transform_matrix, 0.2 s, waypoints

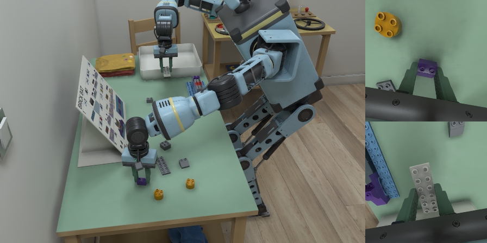R 461 -99 116, 0 0 -100, 100 1 0, 31. L 602 545 21, -1 0 -100, 97 -25 -1, 31. Base. Camera 559 1457 893, -9 -81 -57, -99 12 -1
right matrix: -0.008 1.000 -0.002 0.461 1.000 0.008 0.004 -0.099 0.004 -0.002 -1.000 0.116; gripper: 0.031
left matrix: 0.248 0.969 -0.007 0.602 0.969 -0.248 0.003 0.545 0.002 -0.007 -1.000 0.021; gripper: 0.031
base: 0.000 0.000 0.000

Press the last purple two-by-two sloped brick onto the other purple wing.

right matrix: -0.008 1.000 -0.001 0.460 1.000 0.008 0.004 -0.099 0.004 -0.001 -1.000 0.116; gripper: 0.000
left matrix: 0.356 0.934 -0.006 0.597 0.934 -0.356 0.004 0.536 0.002 -0.007 -1.000 0.050; gripper: 0.021
